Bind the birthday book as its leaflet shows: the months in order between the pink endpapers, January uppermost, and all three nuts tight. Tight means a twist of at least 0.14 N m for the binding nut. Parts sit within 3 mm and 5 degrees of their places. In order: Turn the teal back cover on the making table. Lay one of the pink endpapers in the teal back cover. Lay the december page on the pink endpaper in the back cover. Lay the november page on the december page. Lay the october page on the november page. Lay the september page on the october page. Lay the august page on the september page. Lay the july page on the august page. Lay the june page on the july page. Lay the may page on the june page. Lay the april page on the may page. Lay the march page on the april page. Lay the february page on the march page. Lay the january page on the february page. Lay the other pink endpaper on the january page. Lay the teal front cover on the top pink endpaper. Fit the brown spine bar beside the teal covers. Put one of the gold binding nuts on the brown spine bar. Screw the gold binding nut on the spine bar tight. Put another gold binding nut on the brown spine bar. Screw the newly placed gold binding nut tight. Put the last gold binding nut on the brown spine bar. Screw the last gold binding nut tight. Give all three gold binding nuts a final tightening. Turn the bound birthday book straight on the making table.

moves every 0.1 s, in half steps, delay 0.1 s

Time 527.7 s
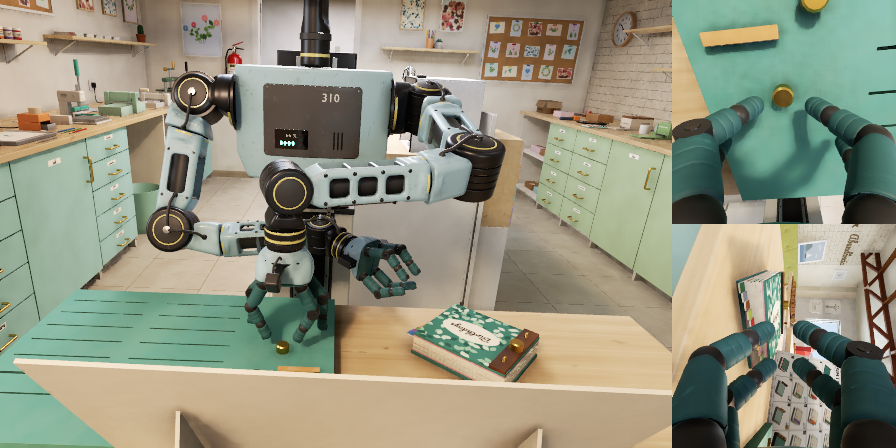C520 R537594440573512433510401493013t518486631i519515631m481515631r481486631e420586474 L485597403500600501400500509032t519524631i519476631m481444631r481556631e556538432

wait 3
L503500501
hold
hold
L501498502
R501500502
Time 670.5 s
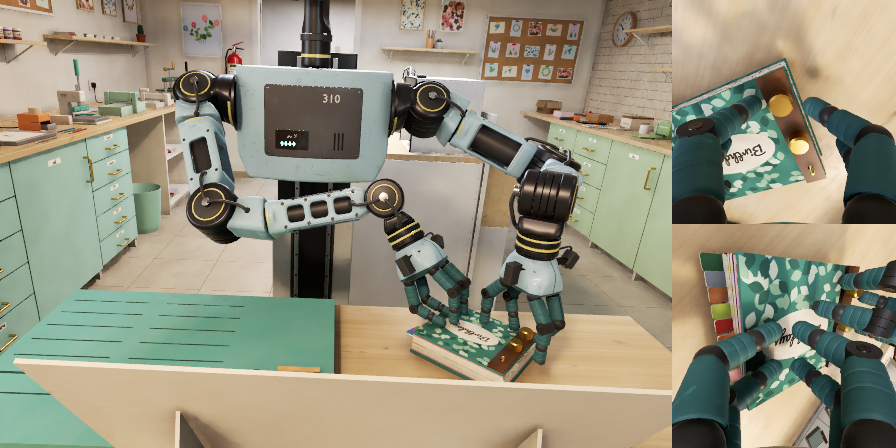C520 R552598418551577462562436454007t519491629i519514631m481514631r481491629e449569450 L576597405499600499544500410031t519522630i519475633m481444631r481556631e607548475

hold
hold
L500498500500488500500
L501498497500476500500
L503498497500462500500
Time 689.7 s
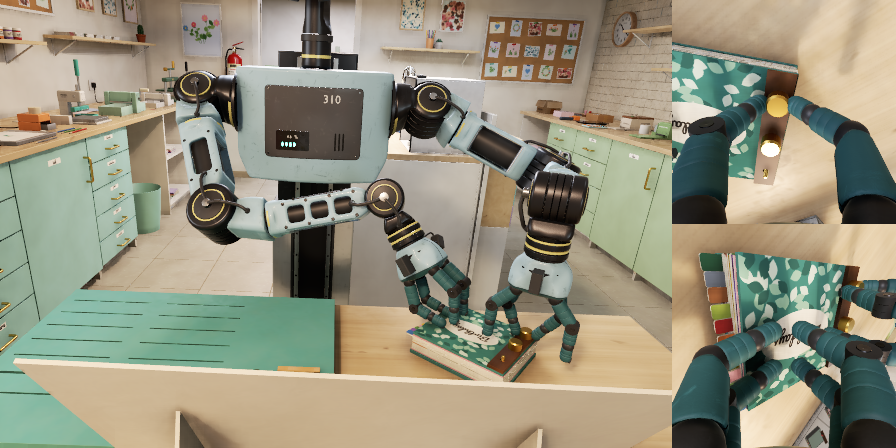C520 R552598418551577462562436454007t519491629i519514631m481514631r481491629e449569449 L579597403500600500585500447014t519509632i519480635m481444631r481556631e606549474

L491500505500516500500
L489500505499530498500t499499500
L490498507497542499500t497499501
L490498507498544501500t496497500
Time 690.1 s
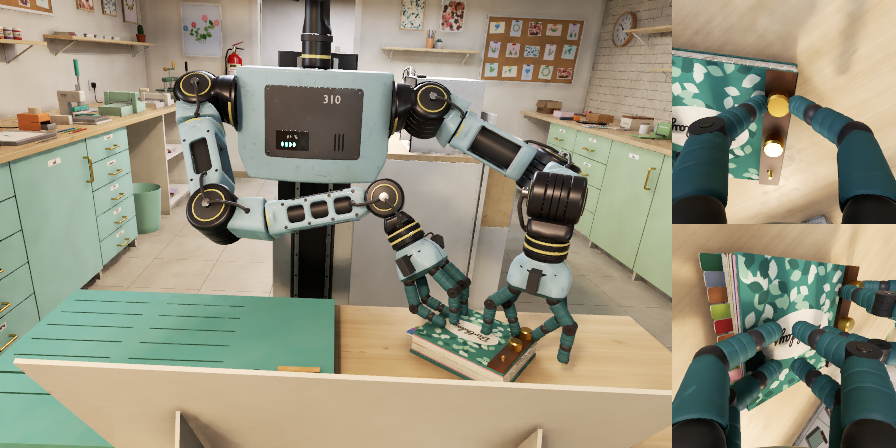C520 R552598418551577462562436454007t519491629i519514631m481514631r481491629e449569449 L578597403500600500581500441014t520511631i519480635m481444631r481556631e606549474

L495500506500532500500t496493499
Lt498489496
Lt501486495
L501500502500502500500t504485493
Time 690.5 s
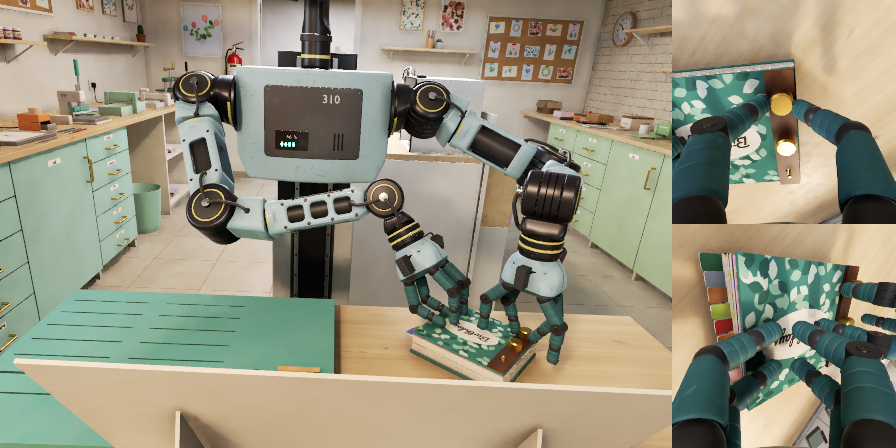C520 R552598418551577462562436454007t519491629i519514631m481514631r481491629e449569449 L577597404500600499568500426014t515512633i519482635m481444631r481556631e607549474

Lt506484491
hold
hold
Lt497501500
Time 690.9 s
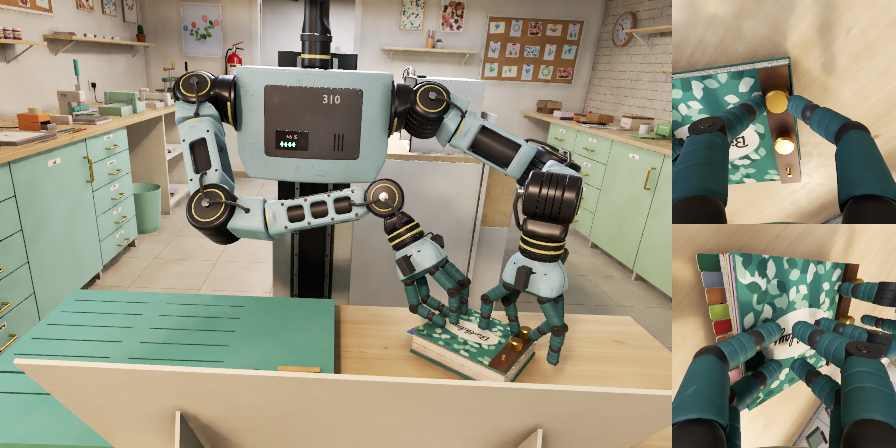C520 R552598418551577462562436454007t519491629i519514631m481514631r481491629e449569449 L577597404499600499566500425013t521509631i519479635m481444631r481556631e607549474

Lt494502501
L497500503499506498500t493502501
L497500503499520498500t494499500
L495500504500536500500t498497499
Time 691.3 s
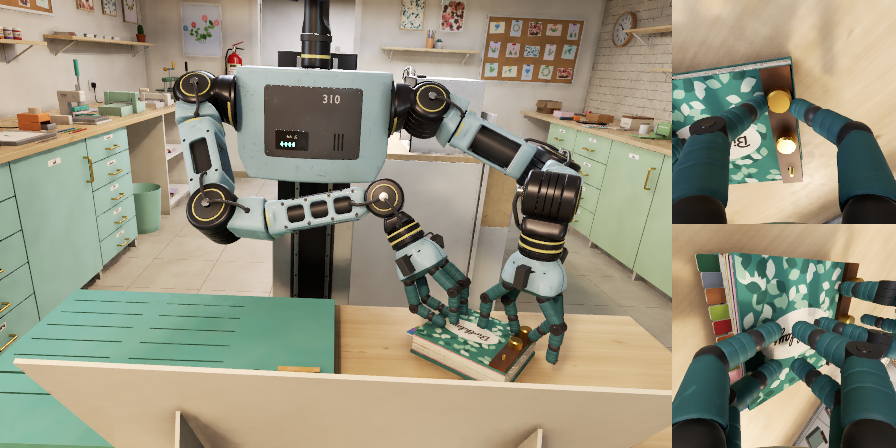C520 R552598418551577462562436454007t519491629i519514631m481514631r481491629e449569449 L577597404499600500567500425015t517512632i519481635m481444631r481556631e607549475

L495500506500544500500t503497499
L497500505498540501500t507497499
L499500504500528500500t507496498
L501500502500514500500t506495497
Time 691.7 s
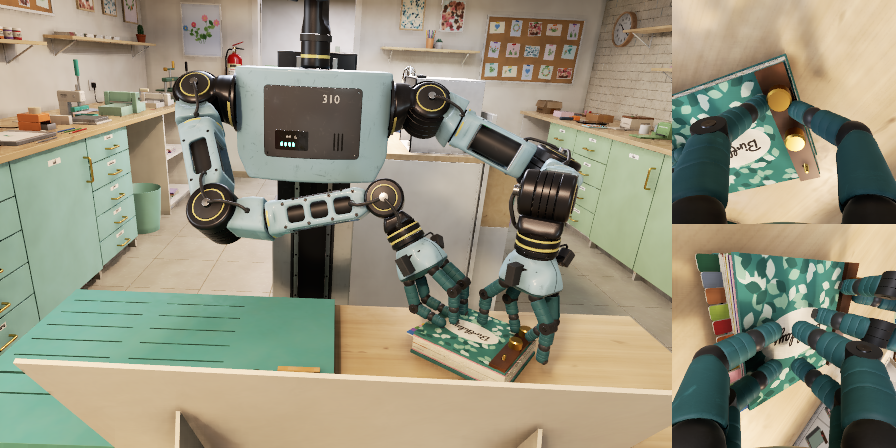C520 R552598418551577462562436454007t519491629i519514631m481514631r481491629e449569449 L576597405499600500549500413013t516510631i519481635m481444631r481556631e607548475

L503500501t506494497
Lt503494497
Lt499494498
Lt499500499i500496500
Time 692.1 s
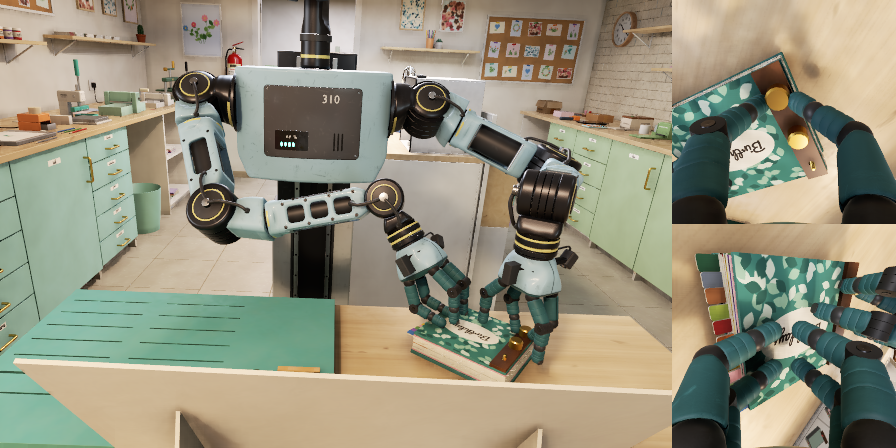C520 R552598418551577462562436454007t519491629i519514631m481514631r481491629e449569449 L576597405499600500543500410013t523510631i519481635m481444631r481556631e607548475

Lt500511499i500494500
Lt501508497i500492500
Lt501511498i500493500
Lt500504501i500499499
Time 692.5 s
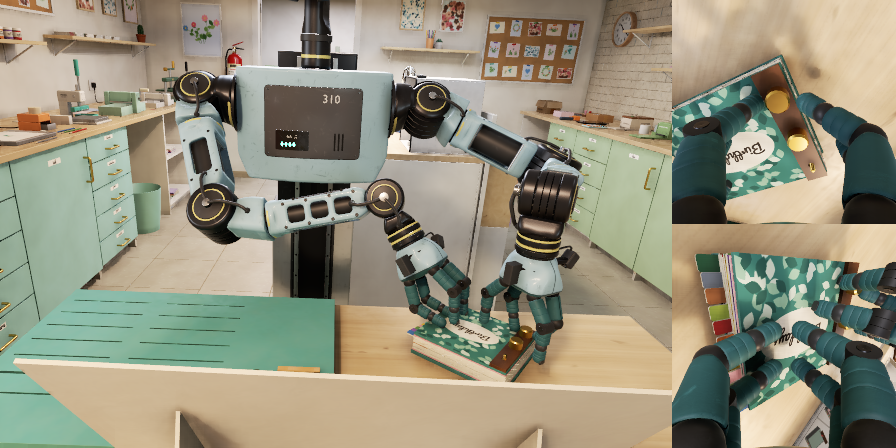C520 R552598418551577462562436454007t519491629i519514631m481514631r481491629e449569449 L576597405499600500544500410028t523518629i519474635m481444631r481556631e607548475

Lt498501502i500501498
Lt497498502i500501498
Lt497498501i500501498
Lt498499501i500502498
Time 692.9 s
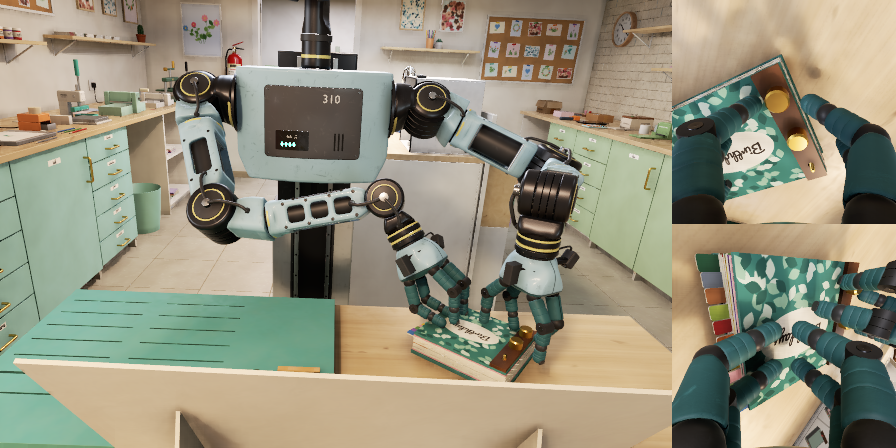C520 R552598418551577462562436454007t519491629i519514631m481514631r481491629e449569449 L576597405499600500544500410031t521521630i519474634m481444631r481556631e607548475

Li500502498
Lt499500500
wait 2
L501500502500488500500
L503500501500474500500
L507500502500460500500
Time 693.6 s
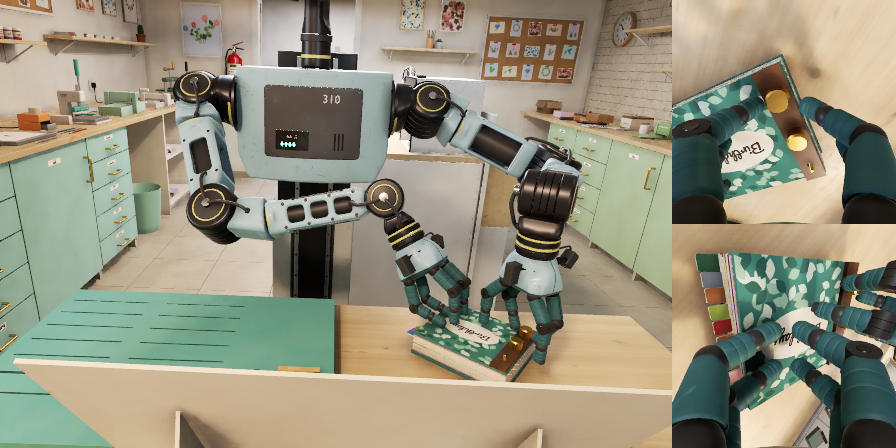C520 R552598418551577462562436454007t519491629i519514631m481514631r481491629e449569449 L576597405499600500545500411028t519520631i519476631m481444631r481556631e607548475

L509498501499450498500
L509498501499444498500e497510505
L509500501500440500500
L506500500500442500500
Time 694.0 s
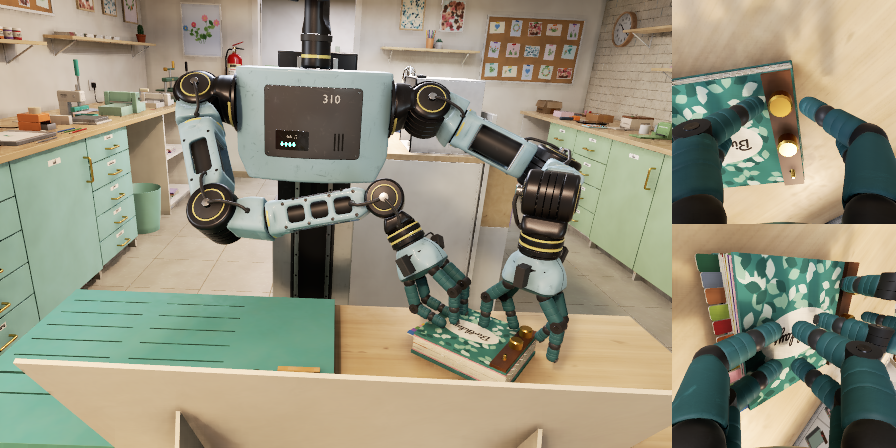C520 R552598418551577462562436454007t519491629i519514631m481514631r481491629e449569449 L578597405500600499569499428028t519520631i519476631m481444631r481556631e607548476

L506500498500446500500
L505498496500454500500
L503500497500462500500
L502500499500476500500
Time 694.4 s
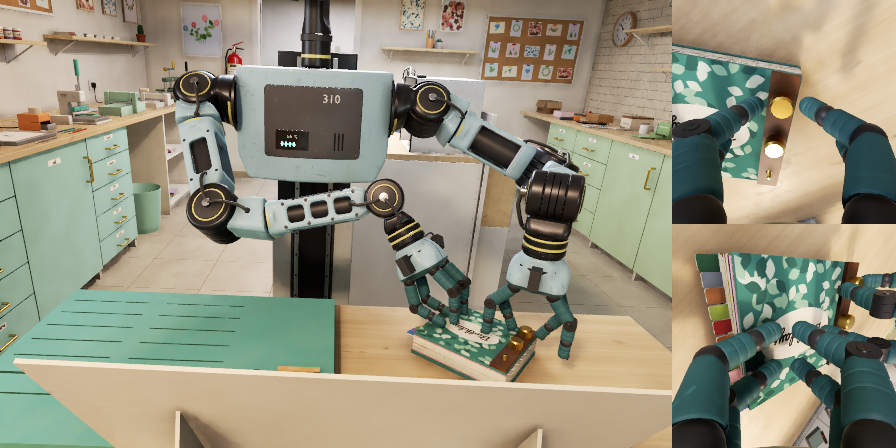C520 R552598418551577462562436454007t519491629i519514631m481514631r481491629e449569449 L579597405500600499588500452028t519520631i519476631m481444631r481556631e607550476

hold
hold
hold
hold
Lt500490500i500506501
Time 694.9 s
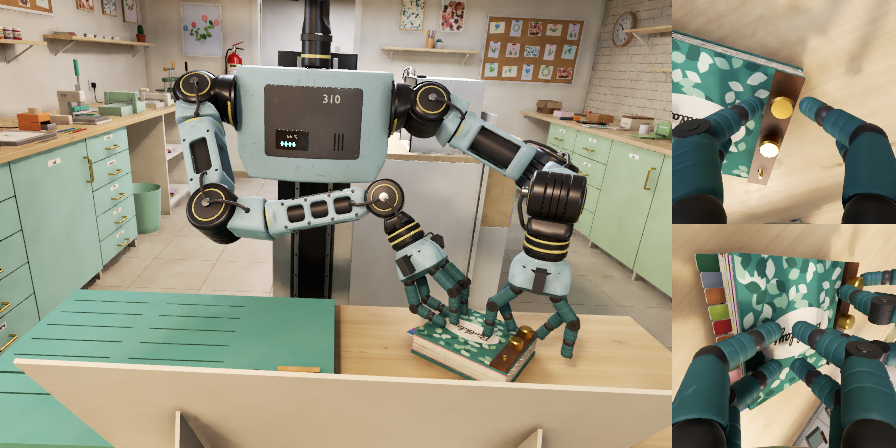C520 R552598418551577462562436454007t519491629i519514631m481514631r481491629e449569449 L580597405500600499591500459028t519520631i519476631m481444631r481556631e607550476

hold
Li500506501
Lt500493499i500508500
Lt499490498i500508500
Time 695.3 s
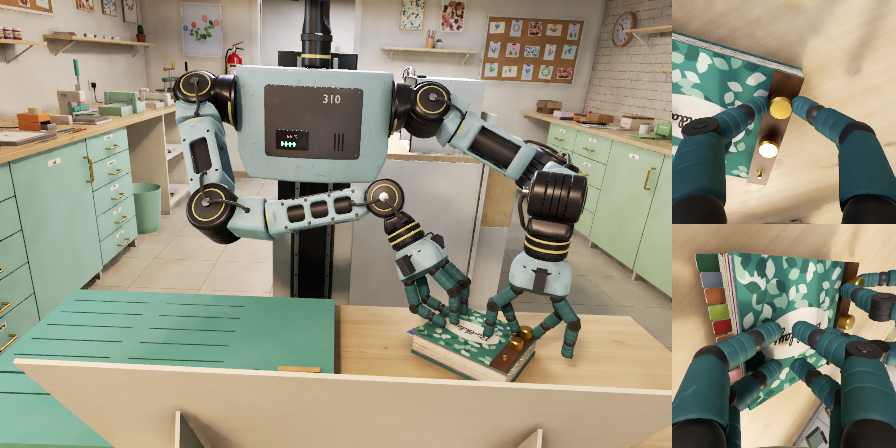C520 R552598418551577462562436454007t519491629i519514631m481514631r481491629e449569449 L580597405500600499591500459015t519513632i519481633m481444631r481556631e607550476

Lt499487497
Lt499485496i500509499
Lt500484493i500510498
Lt500483491
Lt501485491
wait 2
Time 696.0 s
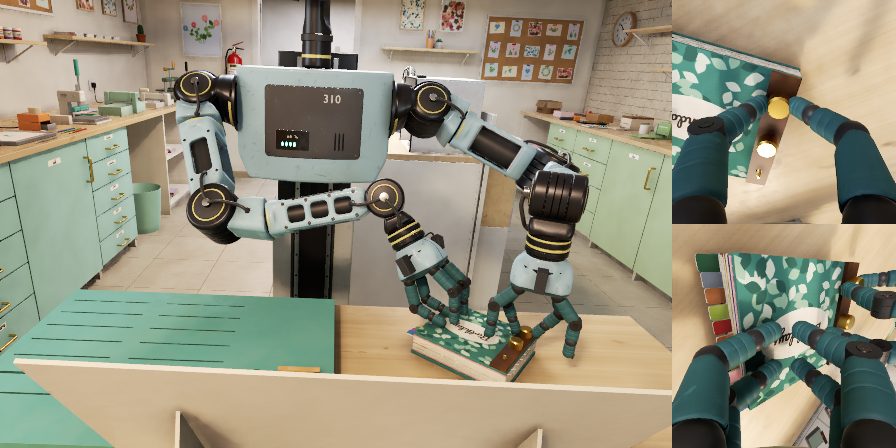C520 R552598418551577462562436454007t519491629i519514631m481514631r481491629e449569449 L580597405500600499591500459013t518510632i519481634m481444631r481556631e607550476

hold
L493498504500514500500
L491498505500530500500
L489498505499542498500
L489498505499544498500
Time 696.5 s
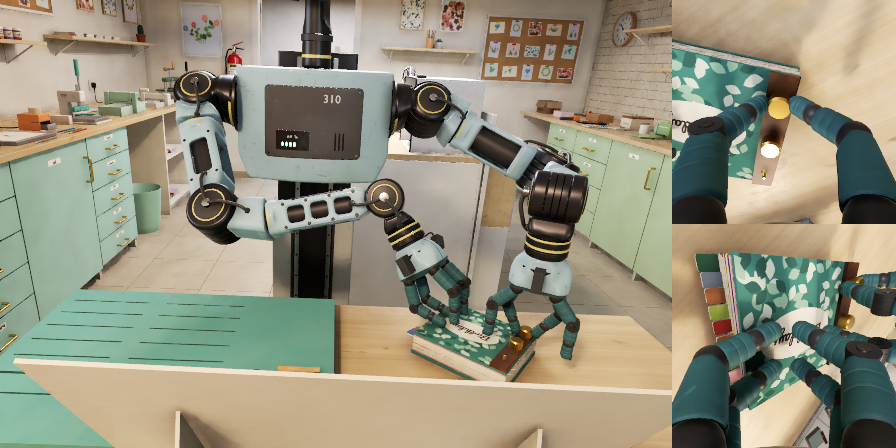C520 R552598418551577462562436454007t519491629i519514631m481514631r481491629e449569449 L580597405499600499587500450013t519510631i519481634m481444631r481556631e607550476

L491498505499532498500
L493498504500518500500
hold
hold
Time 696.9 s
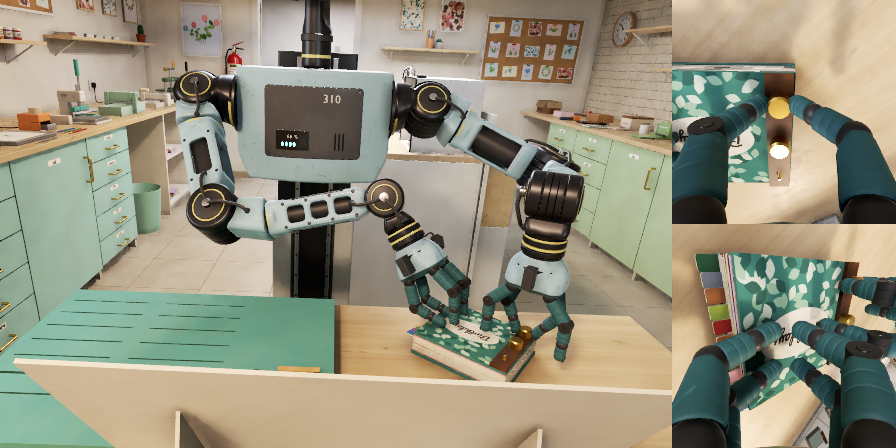C520 R552598418551577462562436454007t519491629i519514631m481514631r481491629e449569449 L579597405500600499577500436014t520510631i519481634m481444631r481556631e607549476

hold
L493498504500516500500
L492498507500532500500
L490498507499544498500
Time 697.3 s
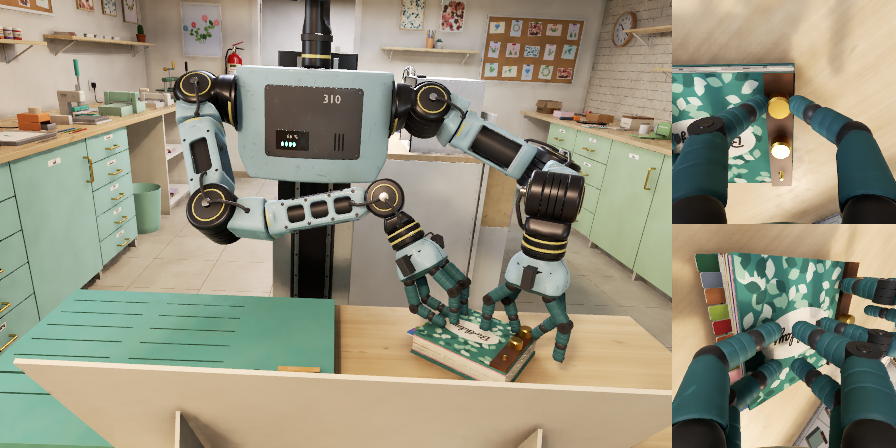C520 R552598418551577462562436454007t519491629i519514631m481514631r481491629e449569449 L579597405499600499576500434014t520510631i519481634m481444631r481556631e607549476

L490498509499546498500
L492498507500534500500
L494500506500518500500
L493500504t498499500
